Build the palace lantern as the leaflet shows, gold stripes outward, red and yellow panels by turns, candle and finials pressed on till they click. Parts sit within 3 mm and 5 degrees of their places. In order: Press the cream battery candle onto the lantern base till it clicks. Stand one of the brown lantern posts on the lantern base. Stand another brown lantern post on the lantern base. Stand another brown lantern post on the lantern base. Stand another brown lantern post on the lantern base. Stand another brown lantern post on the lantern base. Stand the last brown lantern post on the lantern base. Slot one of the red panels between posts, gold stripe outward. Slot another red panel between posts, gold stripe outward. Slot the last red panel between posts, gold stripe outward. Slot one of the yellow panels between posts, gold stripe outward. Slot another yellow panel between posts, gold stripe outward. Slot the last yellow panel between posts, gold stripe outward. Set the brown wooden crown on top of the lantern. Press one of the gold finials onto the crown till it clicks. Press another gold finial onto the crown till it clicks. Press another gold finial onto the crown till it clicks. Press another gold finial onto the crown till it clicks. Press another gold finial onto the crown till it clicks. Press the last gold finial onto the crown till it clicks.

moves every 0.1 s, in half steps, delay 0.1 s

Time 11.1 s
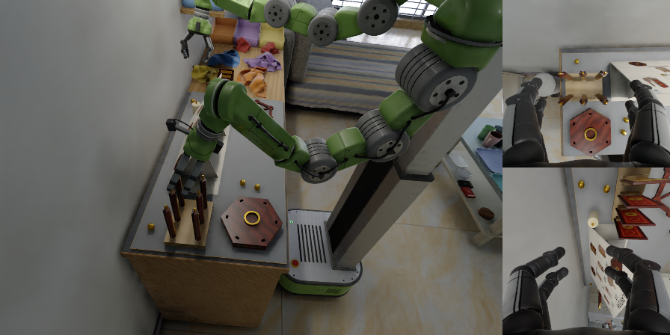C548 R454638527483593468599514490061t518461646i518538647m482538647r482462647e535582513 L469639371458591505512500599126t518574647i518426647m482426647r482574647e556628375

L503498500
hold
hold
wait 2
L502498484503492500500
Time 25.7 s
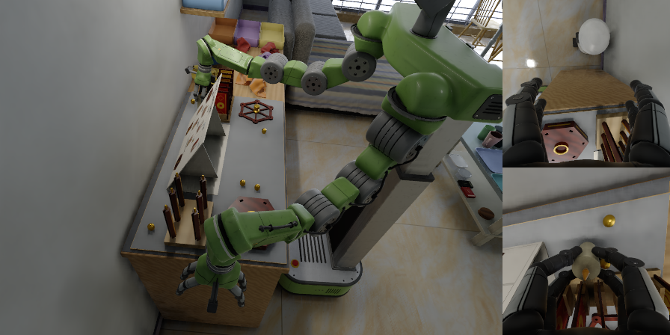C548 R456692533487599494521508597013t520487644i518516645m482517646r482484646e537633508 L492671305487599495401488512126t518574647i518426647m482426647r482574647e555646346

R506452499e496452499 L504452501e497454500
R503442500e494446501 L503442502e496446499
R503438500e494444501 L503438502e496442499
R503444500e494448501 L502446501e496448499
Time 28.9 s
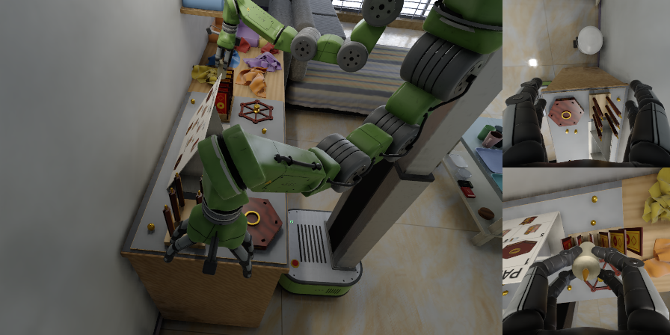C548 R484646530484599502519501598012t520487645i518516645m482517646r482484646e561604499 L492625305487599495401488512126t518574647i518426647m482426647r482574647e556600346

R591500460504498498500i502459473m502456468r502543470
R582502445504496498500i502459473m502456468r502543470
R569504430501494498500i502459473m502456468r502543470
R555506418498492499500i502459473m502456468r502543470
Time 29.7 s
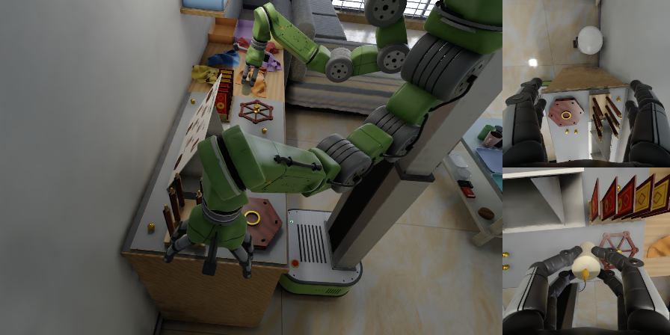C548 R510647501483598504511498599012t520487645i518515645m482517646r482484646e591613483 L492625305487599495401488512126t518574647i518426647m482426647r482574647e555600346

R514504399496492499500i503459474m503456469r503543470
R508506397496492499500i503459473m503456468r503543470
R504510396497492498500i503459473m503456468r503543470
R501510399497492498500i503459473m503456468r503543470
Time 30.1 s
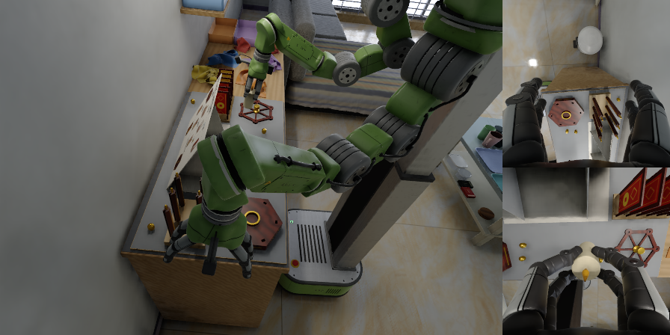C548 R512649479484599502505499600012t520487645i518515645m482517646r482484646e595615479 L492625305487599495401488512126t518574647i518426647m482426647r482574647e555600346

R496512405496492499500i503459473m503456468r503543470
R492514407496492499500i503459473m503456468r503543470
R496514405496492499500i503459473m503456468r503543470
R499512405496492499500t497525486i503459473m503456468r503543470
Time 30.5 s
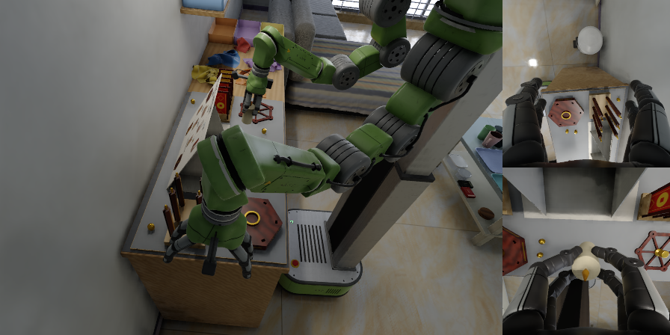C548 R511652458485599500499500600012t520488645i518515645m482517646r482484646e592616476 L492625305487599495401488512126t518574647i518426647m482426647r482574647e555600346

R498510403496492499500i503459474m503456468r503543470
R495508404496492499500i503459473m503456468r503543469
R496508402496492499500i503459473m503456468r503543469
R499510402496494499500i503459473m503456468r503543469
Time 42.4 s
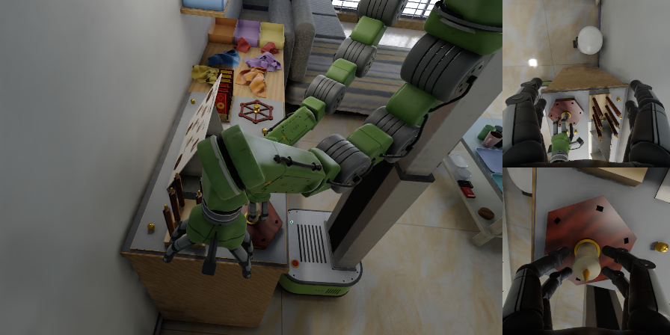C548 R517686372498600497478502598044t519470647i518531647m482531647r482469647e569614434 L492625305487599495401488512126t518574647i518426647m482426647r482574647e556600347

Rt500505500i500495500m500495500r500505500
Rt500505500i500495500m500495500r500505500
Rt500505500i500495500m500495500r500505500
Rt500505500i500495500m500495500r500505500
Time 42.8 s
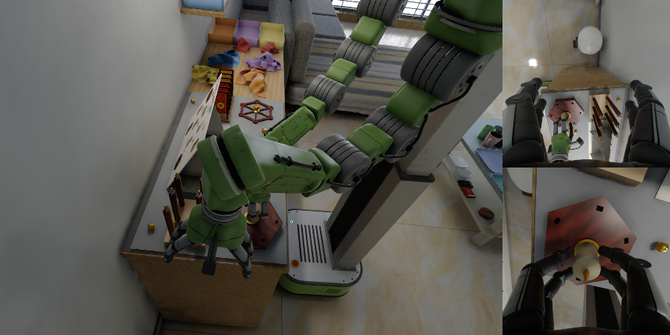C548 R517686372498600497478502598032t519476647i518525647m482526647r482475647e569614434 L492625305487599495401488512126t518574647i518426647m482426647r482574647e556600347

Rt500505500i500495500m500495500r500505500
Rt500505500i500495500m500495500r500505500
Rt500505500i500495500m500495500r500505500
Rt500505500i500495500m500499500r500501500
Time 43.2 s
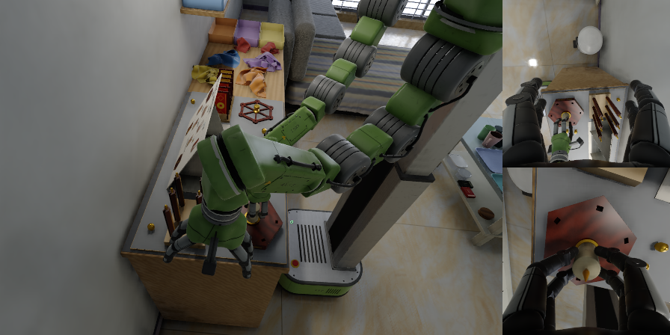C548 R517686372498600497478502598021t519482647i518519647m482521647r482480647e569614434 L492625305487599495401488512126t518574647i518426647m482426647r482574647e556600347

Rt500504499i500495498m500493498r500506498
Rt500516492i500476489m500474489r500525489
Rt500524487i500465481m500463480r500536481
Ri500468482m500465481
Rt499521489i500469483
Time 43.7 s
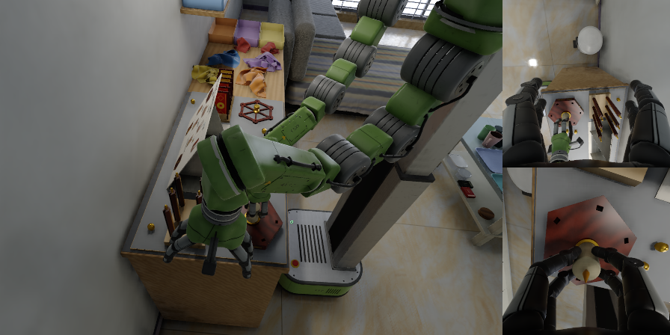C548 R517686372498600498478502598012t519487645i518515645m482518646r482483646e569614434 L492625305487599495401488512126t518574647i518426647m482426647r482574647e556600347

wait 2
R503490502
R503484502499500502500
R503480502
R503480502
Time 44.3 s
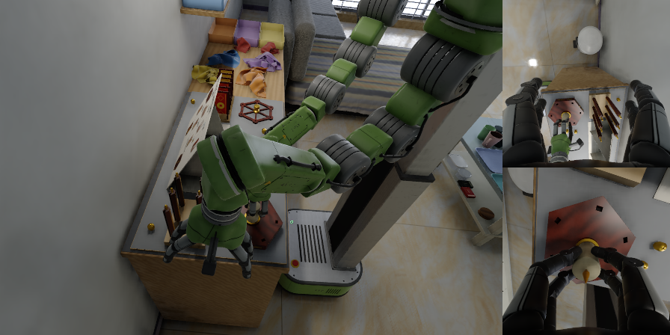C548 R517685372498600497478502598012t519487645i518515645m482518646r482483646e569614434 L492625305487599495401488512126t518574647i518426647m482426647r482574647e556600347

R502486504t499523487i500466480m500462478r500537478
Rt499526485i500462476m500459474r500541474
R502498501t499529482i500459472m500455470r500544470
R502498501t498528483r500544471
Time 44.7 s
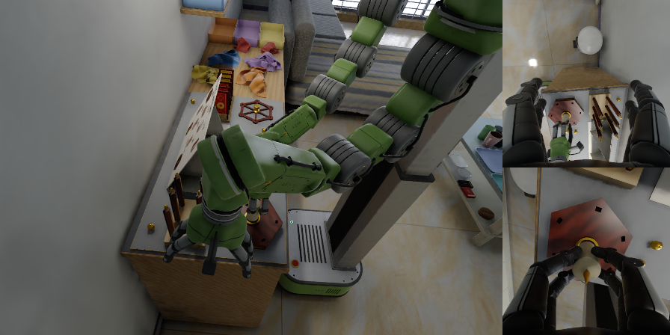C548 R517682373498600497478502598011t520487645i518515645m482518646r482483645e569613434 L492625305487599495401488512126t518574647i518426647m482426647r482574647e556600347

hold
R503500502m500456471
R503502502
R503504502
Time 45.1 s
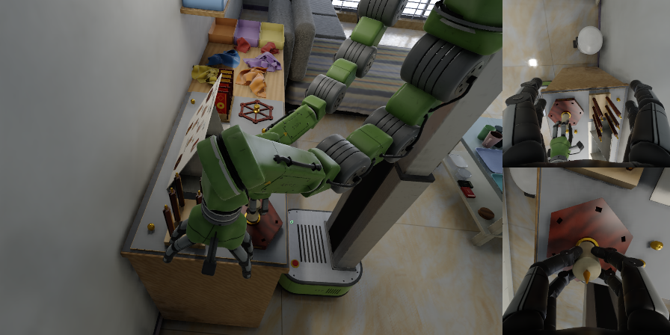C548 R517683372498600497478502598011t520488645i518515645m482518646r482483645e569613434 L492625305487599495401488512126t518574647i518426647m482426647r482574647e556600347

R503504502
R504506501
R503506500
R502504501t498525486i501461475m501458474r501541474
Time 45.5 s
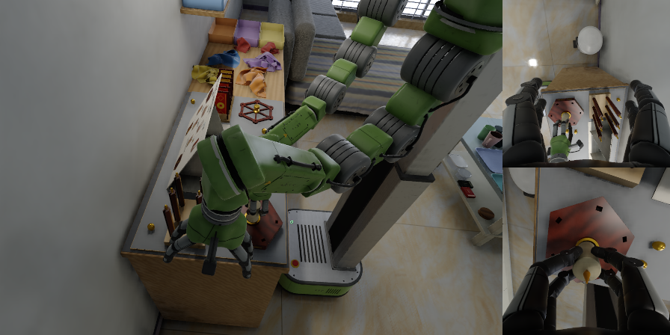C548 R518684372498600497478502598011t520488645i518515645m482518646r482483645e569614434 L492625305487599495401488512126t518574647i518426647m482426647r482574647e556600347

R503504502t498519490i501468482m501466481r501534481
R503506502t498520490i501467482m501465481r501535481
R504508501t498523488i501463478m501460476r501539477
R504510501t499526485i501460474m501457472r501542473
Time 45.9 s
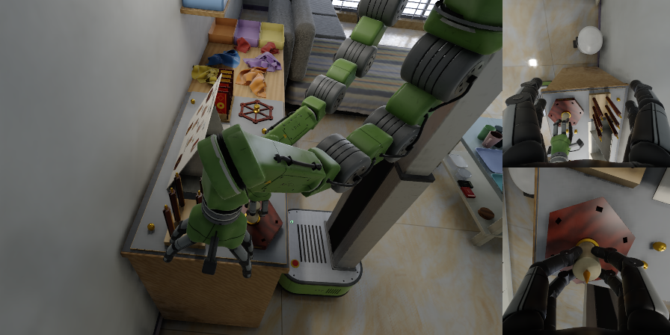C548 R517685372497600497478502598011t519488645i518515645m482518646r482483645e569614434 L492625305487599495401488512126t518574647i518426647m482426647r482574647e555600347

R504510501t499527484i501458472m501455470r501544471
R503514500i501458472m501456471r501544471
R503516500i501458472m501456471r501544471
R504518501t498527483r500543472
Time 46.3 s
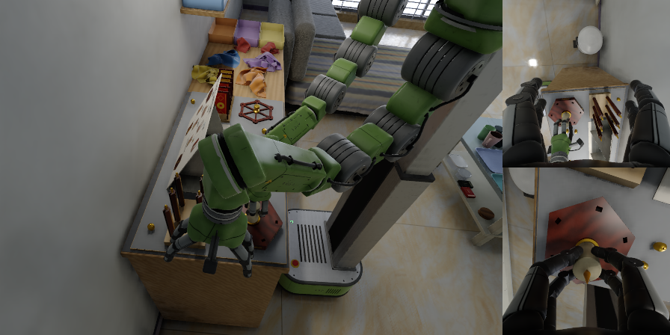C548 R517685372497600497478502598010t520489644i518515645m482518646r482483645e569613434 L492625305487599495401487512126t518574647i518426647m482426647r482574647e555600347

R504520501
R504524501
R500500500500500500500
R502500501
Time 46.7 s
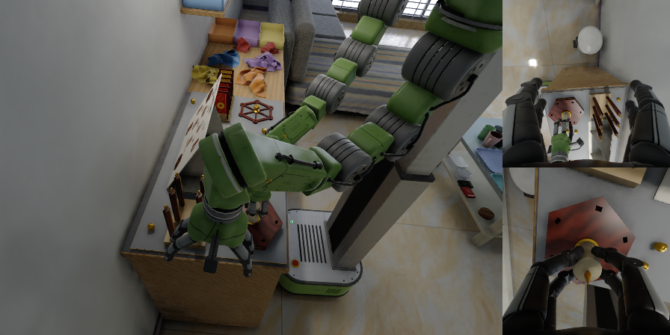C548 R517685372497600497478502598009t520490644i518515645m482518646r482483645e569613433 L492625305487599495402487512126t518574647i518426647m482426647r482574647e555600346

hold
hold
hold
hold
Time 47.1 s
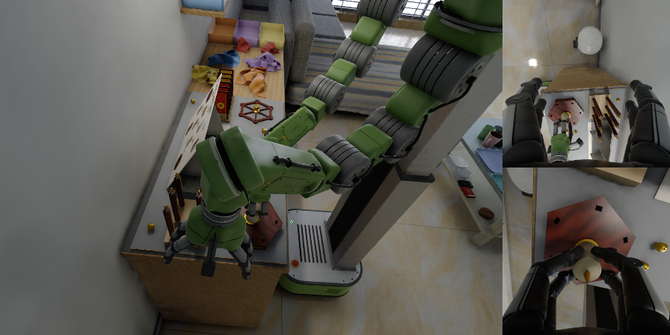C548 R517686372498600498478502598009t520490644i518515645m482518646r482483645e569614434 L492625304487599495401488512126t518574647i518426647m482426647r482574647e555600346

R503494500
R503496500498500499500
hold
hold
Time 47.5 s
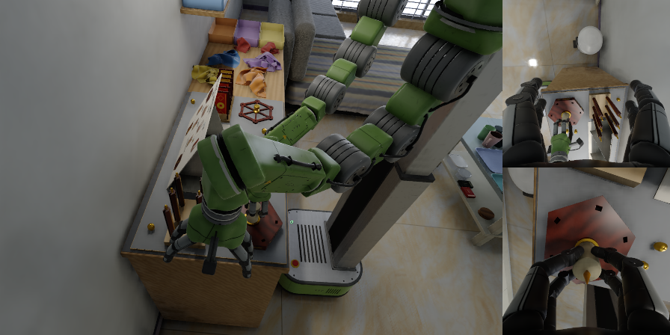C548 R517685372498600497478502598009t520490644i518515645m482518646r482483645e569614434 L492625305487599495401488512126t518574647i518426647m482426647r482574647e555600347

hold
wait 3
R502496501500500500500
R502496501504500498500 L503498502
hold
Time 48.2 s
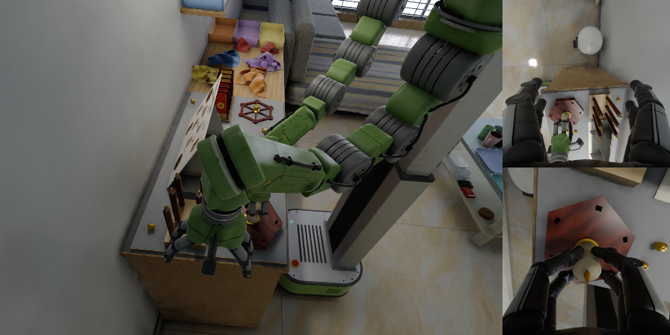C548 R517685372498600498478502598009t520490644i518515645m482518646r482483645e569613433 L492625305487599495401488512126t518574647i518426647m482426647r482574647e556600347

R503500502501500498500t498521489i500465479m500462478r500537479
R505502504t498517491i500470483m500467482r500532483
R505504504
R505504504m500467483
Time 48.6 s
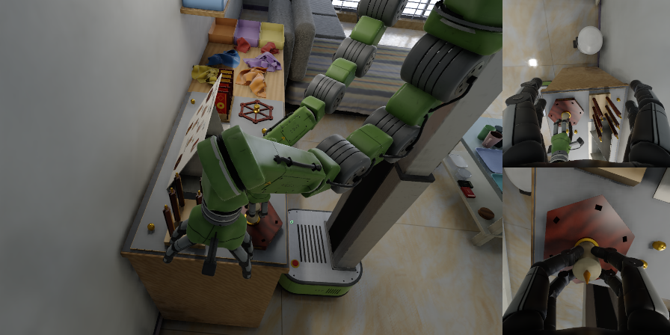C548 R517685372499600500478500598009t520490644i518515645m482518646r482483645e568612432 L492625304487599495401488512126t518574647i518426647m482426647r482574647e556600347

R503504502
R503504502
R503504502
R505504504
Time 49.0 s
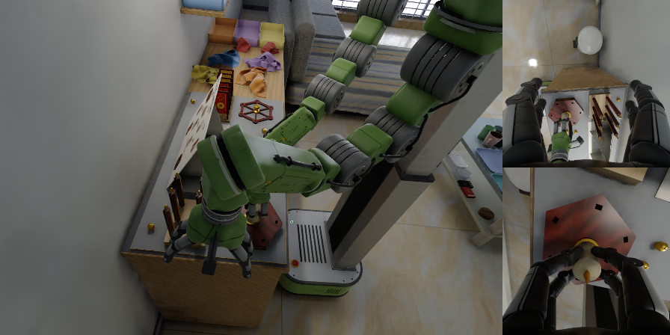C548 R517687372499600499478500598009t520489644i518515645m482518646r482483645e568612432 L492625305487599495401488512126t518574647i518426647m482426647r482574647e556600347

R505504504t498519490i500468482m500465481r500534482
R505506504t498522487i500464478m500461477r500538478
R505508504t498525485i500460474m500457473r500542474
R505510504t498526484i500459472m500456471r500543472
hold
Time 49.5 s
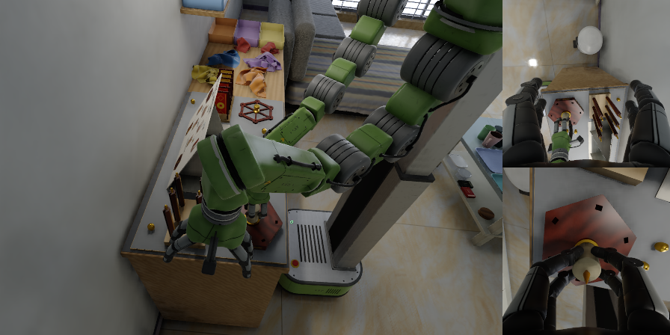C548 R517687372499600499478500598009t520490644i518515645m482518646r482483645e568612432 L492625305487599495401488512126t518574647i518426647m482426647r482574647e556600347

R505512504
R505516504
R503518505
R503520505
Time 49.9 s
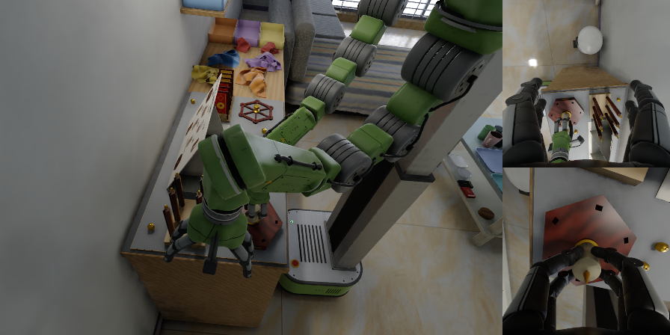C548 R517687372499600499478500598009t520490644i518515645m482518646r482483645e567612432 L492625305487599495401488512126t518574647i518426647m482426647r482574647e555600347

R503522505
R505524507
hold
hold
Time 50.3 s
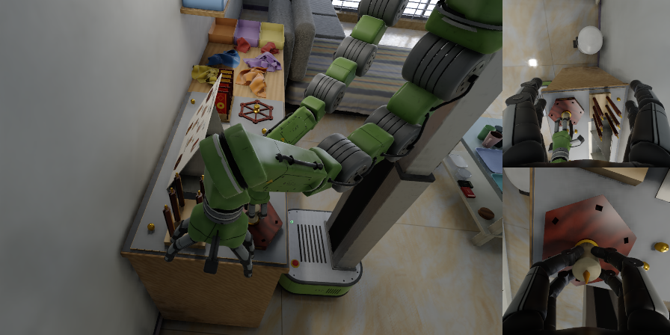C548 R517687372499600499478500598009t520490644i518515645m482518646r482483645e567612431 L492625305487599495402487512126t518574647i518426647m482426647r482574647e555600347

R505520507
R505516507
R506512505
R506508505
hold
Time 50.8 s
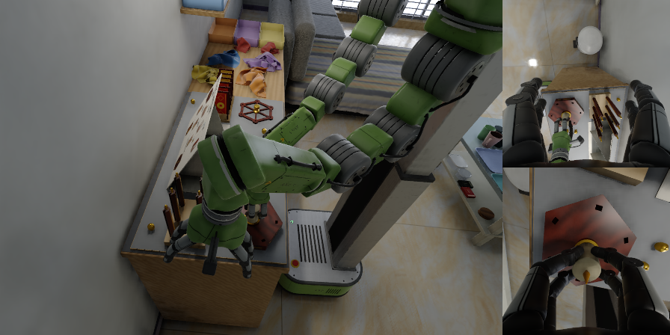C548 R517687372499600500478500598009t520490644i518515645m482518646r482483645e567612431 L492625305487599495401488512126t518574647i518426647m482426647r482574647e555600346

hold
hold
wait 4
R505504507
R503502505
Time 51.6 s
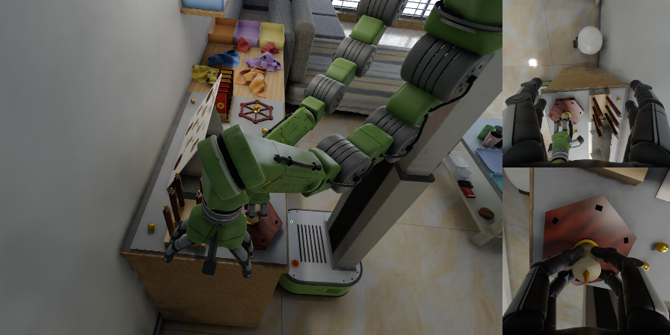C548 R517687372499600499478500598009t521490644i518514645m482518646r482483645e568612432 L492625305487599495401488512126t518574647i518426647m482426647r482574647e555600347

hold
hold
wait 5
R505500507
R505498507
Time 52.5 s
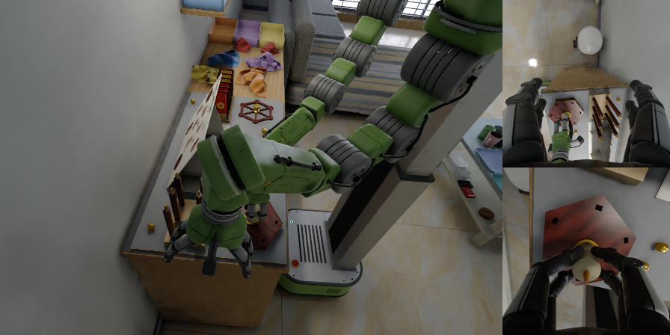C548 R517687372499600499478500598008t521490644i518514645m482518646r482483645e568612432 L492625305487599495401488512126t518574647i518426647m482426647r482574647e556600347

hold
hold
hold
hold
hold
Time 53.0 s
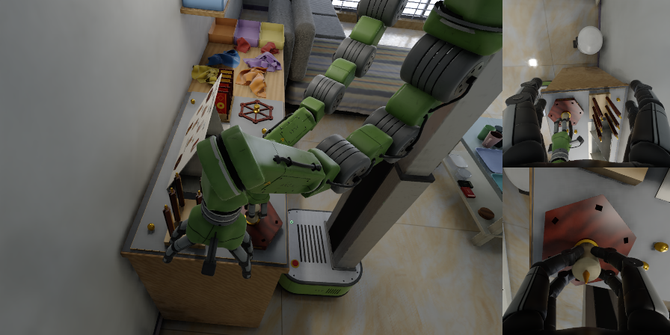C548 R517687372499600499478500598008t521490644i518514645m482517646r482483645e568613432 L492625305487599495401488512126t518574647i518426647m482426647r482574647e556600347

hold
hold
R505496504
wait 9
R503498502
hold
hold
Rt498523486i500462475m500459474r500541475
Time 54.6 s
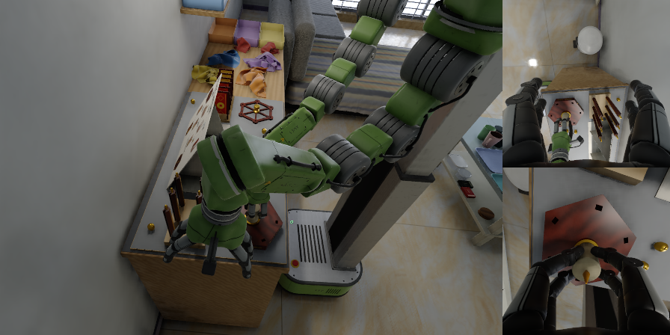C548 R517687372499600500478500598008t521490644i518514645m482517646r482483645e568612432 L492625305487599495401488512126t518574647i518426647m482426647r482574647e556600347

Rt499505496i500482491m500479490r500521490
Rt498477503i500515501m500512501r500487501
Rt498464503i500533502m500530501r500470501
Rt498461502i500538501m500534500r500467500
Rt499479500i500526500m500525500r500476500
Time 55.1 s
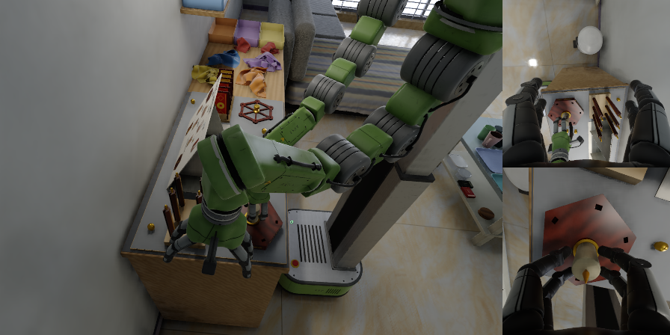C548 R517687372499600499478500598053t519464647i518533647m482534647r482466647e568612432 L492625305487599495401488512126t518574647i518426647m482426647r482574647e556600347

Rt499494499i500509499m500509499r500491499
Rt500501500m500501500r500499500
Ri500499500m500498500
Ri500499500
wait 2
R503478505t500495500i500504500m500505500r500496500 Lt500495500i500505500m500505500r500495500
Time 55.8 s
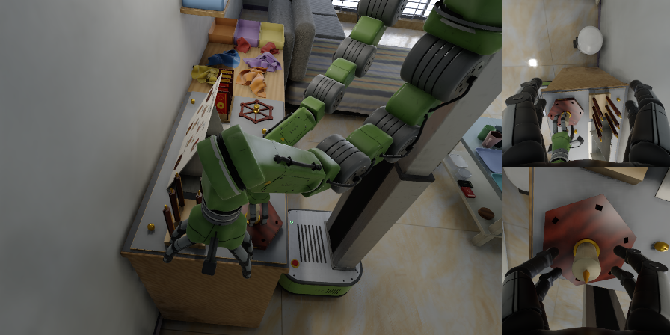C548 R517687372499600499478500598081t519452647i518549646m482548646r482451646e568612432 L492625305487599495401488512126t518574647i518426647m482426647r482574647e556600347

R505456507t500490500i500510500m500511500r500490500 Lt500490500i500510500m500510500r500490500
R505432507t500485500i500515500m500516500r500485500 Lt500488500i500512500m500512500r500488500
R506420512500504500500t500485500i500517500m500517500r500482500 Lt500490500i500511500m500511500r500489500
R505428529496514499500t500485500i500516500m500516500r500483500 Lt500493500i500511500m500511500r500489500
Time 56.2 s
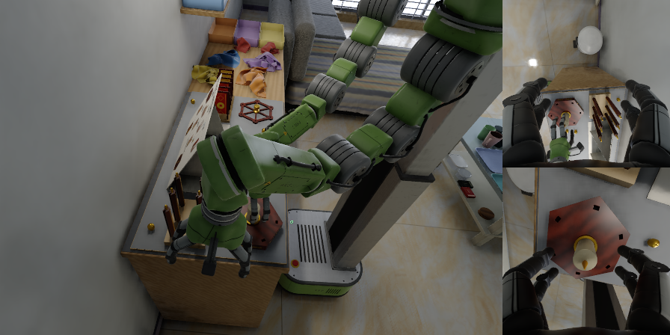C548 R518679373499600499478501598099t519442647i518558647m482558647r482443647e569612434 L492626305487599495401488512113t518564647i518436647m482436647r482564647e556600347

R505446548494526498500t500491500i500511500 Lt500495500i500511500m500511500r500489500
R507466562492534497500t500493500r500496500 Lt500495500i500511500m500511500r500489500
R506480566491536498500t500498500 Lt500494500i500511500m500511500r500489500
R505490568490536497500 Lt500493500i500511500m500511500r500489500
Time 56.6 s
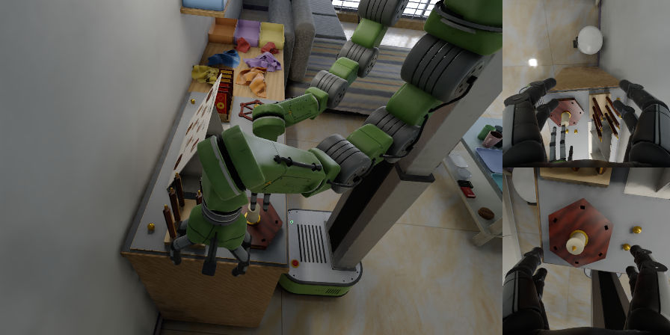C548 R519667381499600494495506600126t519427647i518574646m482574647r482426646e572614442 L492625305487599495401488512091t518556647i518449647m482449647r482551647e556600347

R505492568490538497500 Lt500492500i500511500m500511500r500489500
R505494568491538498500 Lt500491500i500512500m500512500r500488500
R505494565491536498500 Lt500491500i500505500m500505500r500495500
R504498557491536495500 Lt500491500i500505500m500505500r500495500
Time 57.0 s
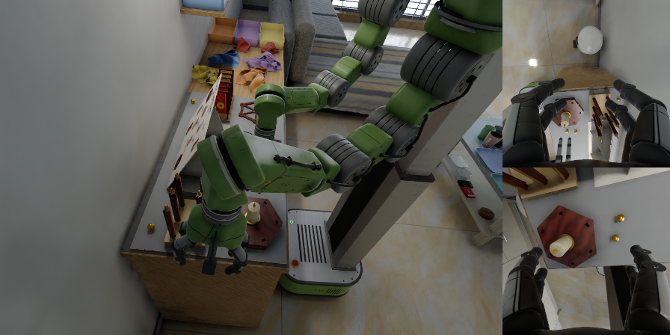C548 R519665395497599486522514597126t519426647i518574647m482574647r482426647e578620454 L492625305487599495401488512069t518546647i518462647m482462647r482538647e555600347

R505504548491536493500 L502498504t500491500i500504500m500504500r500496500
R504510537493536489500 L499506514t500497499i500506499m500506499r500494499
R504516531494536488500 L493512528501500498500t500486497i500523494m500523494r500477494
R505518529492536488500 L487520538501498496500t500496500i500501500m500501500r500499500e497502520
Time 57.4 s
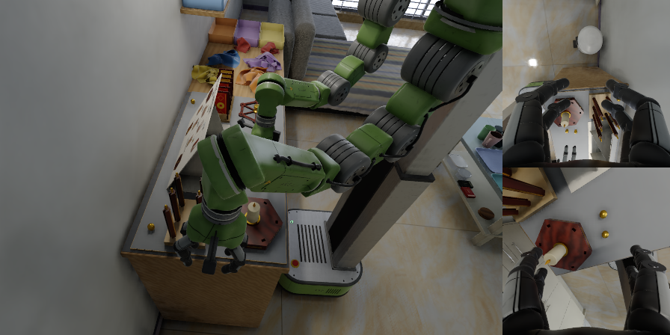C548 R520665405498598480547518586126t519426647i518574647m482574647r482426647e583624462 L492626306487599495401488512053t518536647i518468647m482468647r482532647e555601347

R507520533492536488500 L484524549501498496500t500490499i500509498m500509498r500491498e499498527
R507520533493534489500 L482526555501498496500t500503501i500489502m500489502r500511502
R506518531493534489500 L482528555
R505518529492536488500 L482528555502498497500
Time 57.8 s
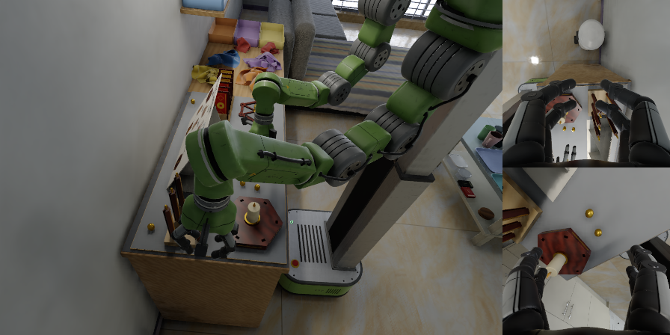C548 R521670412500597475570518569126t519426647i518574647m482574647r482426647e586627466 L488631315490599496401491511035t518528646i518477645m482477645r482523645e555601352

R505518529492536488500 L485530554502498497500i500496501m500496501r500504501
R506518531492534488500 L483530553501498496500
R505514529492534491500 L485530552501500496500
R505514529493536489500 L483528553502500497500
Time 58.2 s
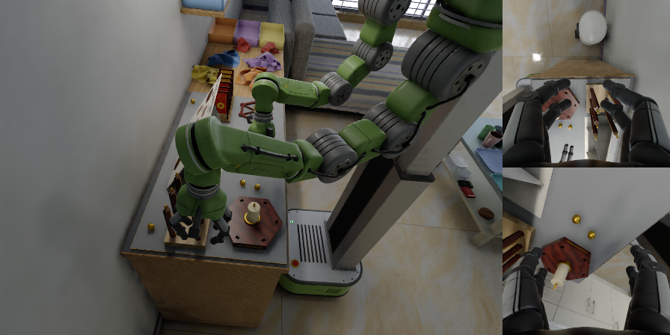C548 R521674418501595469587515547126t519426647i518574647m482574647r482426647e589630470 L484638326493600497401494509048t518532646i518468647m482468647r482532647e553605357

R506514528492536488500 L482530555502498497500
R507514526492534488500 L484528556501498496500
R507516526492534488500 L485528557501498496500
R506516528492536488500 L484528556502498497500
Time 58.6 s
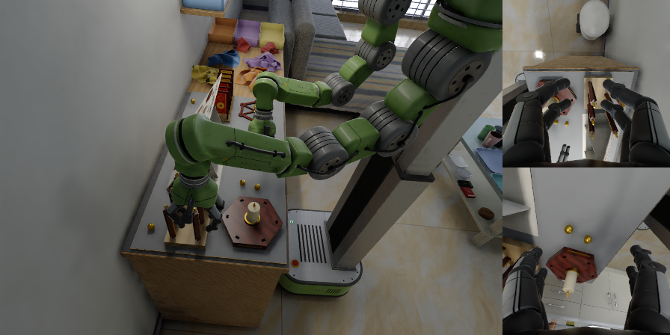C548 R522677423500593463597509522126t519426647i518574647m482574647r482426647e594633474 L480645337497600498400497508048t518532646i518468647m482468647r482532647e550608362

R506518528493534489500 L480526553502498497500
R505514522493528492500 L484522543502500497500
R503508515495520493500 L488516531501500498500
R503502510497510498500 L496508518
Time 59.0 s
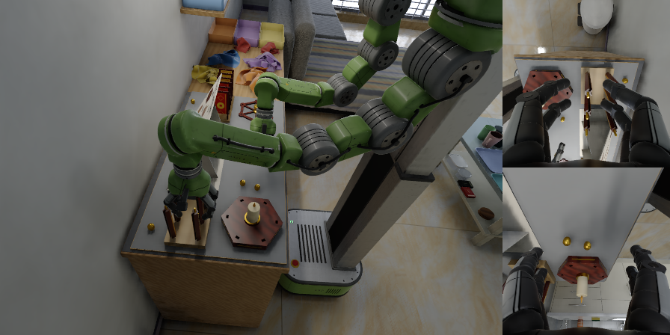C548 R523680428498591458600501498126t519426647i518574647m482574647r482426647e598634476 L476651348500600499400500507048t518532646i518468647m482468647r482532647e547610366

hold
hold
hold
hold
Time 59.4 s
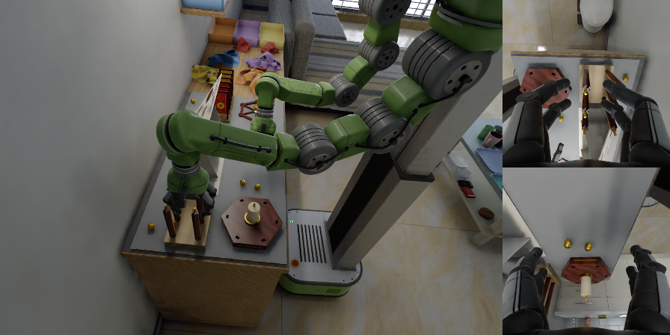C548 R523681429497590457600500493126t519426647i518574647m482574647r482426647e599635477 L475652350500600499400500507048t518532646i518468647m482468647r482532647e547611367

hold
L502506501
L503514500
L503526500
L502532501
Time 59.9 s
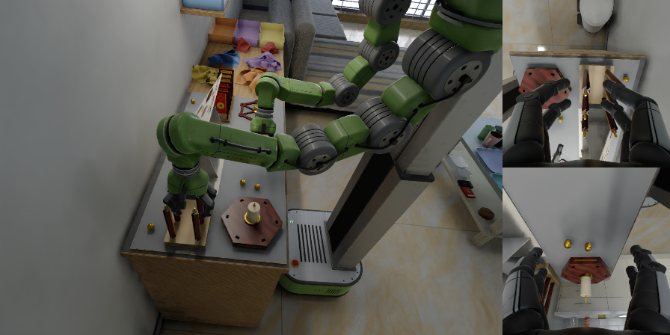C548 R523681429497590457600500493126t519426647i518574647m482574647r482426647e599635477 L475654350500600499400500507048t518532646i518468647m482468647r482532647e547611367

L503538502
L504538501
L504538501
L503536500
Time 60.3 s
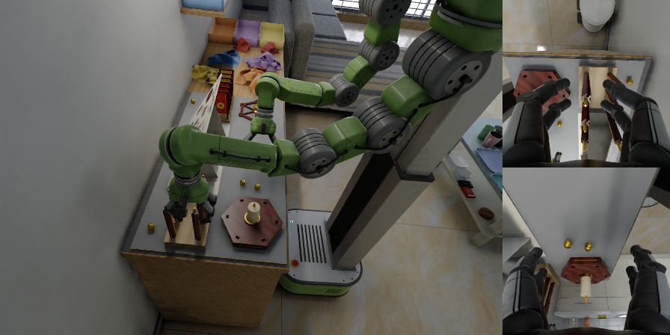C548 R523681429497590457600500493126t519426647i518574647m482574647r482426647e599635477 L475662350500600499400500507048t518532646i518468647m482468647r482532647e548615367

L503530500
L506522499
L504510501
hold
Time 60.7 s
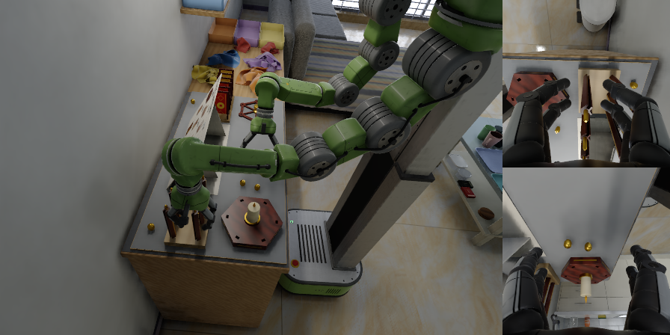C548 R523681429497590457600500493126t519426647i518574647m482574647r482426647e599635477 L475669350500600499400500507048t518532646i518468647m482468647r482532647e549617367

L502498501
hold
Lt500498500i500503500m500503500r500497500
L502496504t500496500i500505500m500505500r500495500
L503496505t500496500i500505500m500505500r500495500
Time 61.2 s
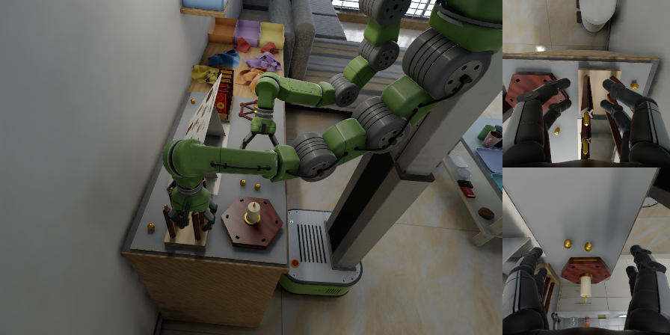C548 R523681429497590457600500493126t519426647i518574647m482574647r482426647e599635477 L475670350500600499400500507046t518531646i518469647m482469647r482531647e549618367

L503498505t500496500i500505500m500505500r500495500
Lt500496500i500505500m500505500r500495500
Lt500496500i500505500m500505500r500495500
Lt500496500i500505500m500505500r500495500
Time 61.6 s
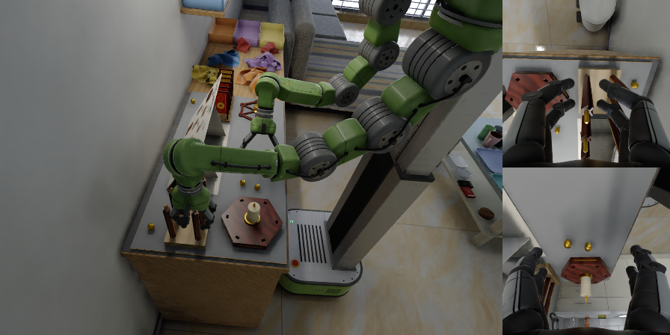C548 R523681429497590457600500493126t519426647i518574647m482574647r482426647e599635477 L475669350500600499400500507034t518526646i518475647m482475647r482525647e550618368

Lt500496500i500505500m500505500r500495500
Lt500496500i500505500m500505500r500495500
Lt500496500i500505500m500505500r500495500
Lt500496500i500505500m500505500r500495500
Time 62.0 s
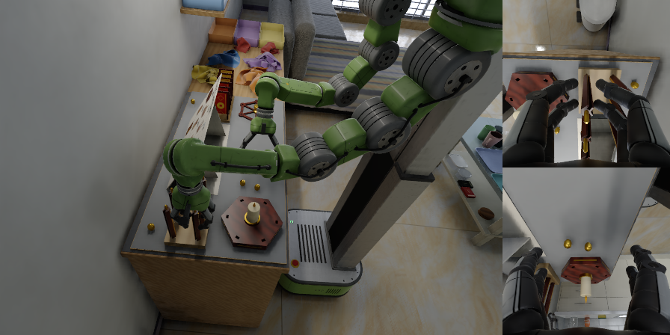C548 R523681429497590457600500493126t519426647i518574647m482574647r482426647e599635477 L475669350500600499400500507024t518521646i518481647m482481647r482519647e550618368

Lt500496500i500505500m500505500r500495500
Lt500496500i500505500m500505500r500495500
Lt500496500i500505500m500505500r500495500
Lt500496501i500505500m500501500r500499500
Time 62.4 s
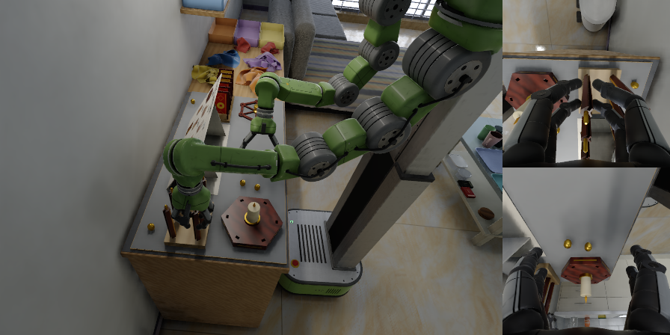C548 R523681429497590457600500493126t519426647i518574647m482574647r482426647e599635477 L475669350500600499400500507013t518516646i518487647m482485647r482515647e550618368

Lt500496500i500505500m500500499r500500499
Lt500495500i500505500
Lt500495500i500506500
Lt500495500
